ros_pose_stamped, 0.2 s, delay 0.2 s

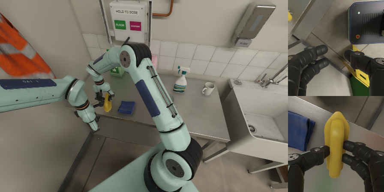R 672 -103 116, 1 0 -100, 43 90 0, 21, tips 0 -22 176, 15 21 178, -15 22 177. L 439 21 222, 0 0 -100, -100 0 0, 31, tips 0 27 176, 15 -26 178, -15 -26 178. Camera 36 -41 816, 55 -35 -76, -54 -84 0
right_pose: {position: {x: 0.6720, y: -0.1033, z: 0.1160}, orientation: {x: 0.218, y: 0.976, z: 0.000, w: 0.003}}
right_gripper: {position: 0.0212}
right_thumb: {thumb_x: 0.0000, thumb_y: -0.0222, thumb_z: 0.1760}
right_index: {index_x: 0.0152, index_y: 0.0214, index_z: 0.1777}
right_middle: {middle_x: -0.0152, middle_y: 0.0217, middle_z: 0.1772}
left_pose: {position: {x: 0.4395, y: 0.0206, z: 0.2218}, orientation: {x: 0.708, y: -0.706, z: 0.000, w: 0.000}}
left_gripper: {position: 0.0306}
left_thumb: {thumb_x: 0.0000, thumb_y: 0.0274, thumb_z: 0.1764}
left_index: {index_x: 0.0152, index_y: -0.0258, index_z: 0.1780}
left_middle: {middle_x: -0.0152, middle_y: -0.0256, middle_z: 0.1779}

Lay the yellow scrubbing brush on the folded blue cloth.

right_pose: {position: {x: 0.6248, y: -0.1842, z: 0.1298}, orientation: {x: 0.322, y: 0.947, z: -0.002, w: 0.002}}
right_gripper: {position: 0.0064}
right_thumb: {thumb_x: 0.0000, thumb_y: -0.0130, thumb_z: 0.1723}
right_index: {index_x: 0.0152, index_y: 0.0139, index_z: 0.1752}
right_middle: {middle_x: -0.0152, middle_y: 0.0146, middle_z: 0.1748}
left_pose: {position: {x: 0.4393, y: 0.0203, z: 0.2219}, orientation: {x: 0.708, y: -0.706, z: 0.000, w: 0.000}}
left_gripper: {position: 0.0304}
left_thumb: {thumb_x: 0.0000, thumb_y: 0.0280, thumb_z: 0.1762}
left_index: {index_x: 0.0152, index_y: -0.0264, index_z: 0.1777}
left_middle: {middle_x: -0.0152, middle_y: -0.0262, middle_z: 0.1776}
